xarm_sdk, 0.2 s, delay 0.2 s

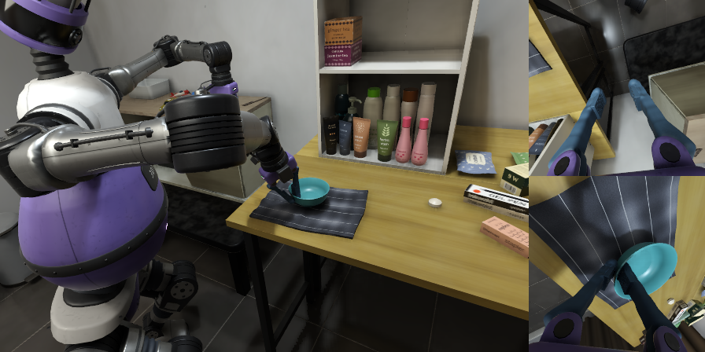R 522 -136 50, 32 7 -94, 93 18 33, 1. L 420 215 176, 0 0 -100, -70 71 0, 38. Camera 334 -808 510, 15 86 -49, 96 -24 -12
right.set_servo_cartesian([522.0, -135.7, 49.9, 160.8, -0.1, 101.3])
right.set_gripper_position(11)
left.set_servo_cartesian([420.4, 215.1, 175.7, 180.0, -0.2, -135.3])
left.set_gripper_position(325)

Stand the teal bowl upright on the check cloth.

right.set_servo_cartesian([522.5, -135.7, 38.0, 160.5, 0.1, 101.6])
right.set_gripper_position(0)
left.set_servo_cartesian([420.3, 215.1, 175.8, 180.0, -0.2, -135.3])
